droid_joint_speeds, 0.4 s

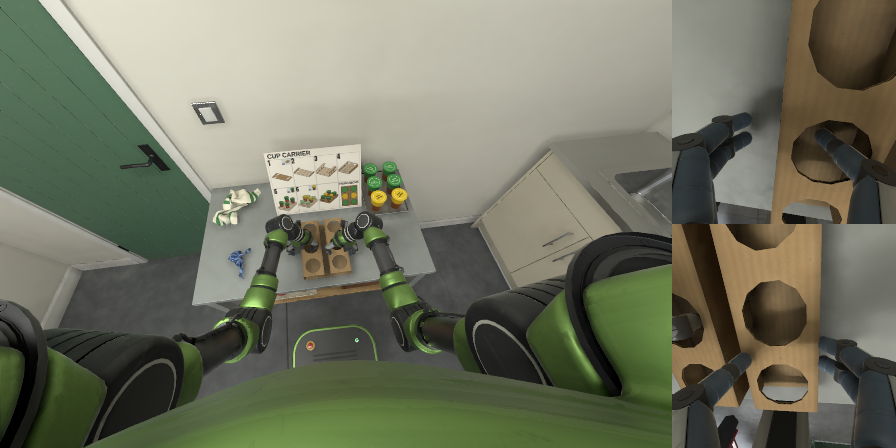R joints -9 3 85 47 -84 93, 469 -63 833, -1 13 -99, 4 -99 -13, 70, tips 0 -44 144, 12 43 145, -12 43 145. L joints -10 8 76 35 -78 96, 505 97 802, 0 8 -100, 4 -100 -8, 68, tips 0 43 144, 12 -43 145, -12 -42 145. Torso joints 727. Base. Head -6 60. Camera 96 -9 1717, 50 -5 -87, -10 -99 0

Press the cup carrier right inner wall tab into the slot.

[-0.03, 0.00, 0.00, -0.05, 0.01, 0.04, 0.56, 0.000, 0.001, 0.002, 0.000, 0.000, 0.000, 0.000, 0.000, 0.000, 0.00, 0.00, 0.00, 0.00, 0.00, 0.00, 0.45, 0.000, 0.005, 0.000, 0.000, 0.000, 0.000, 0.000, 0.000, 0.000, 0.000, 0.000, 0.000, 0.000, 0.00, 0.00]
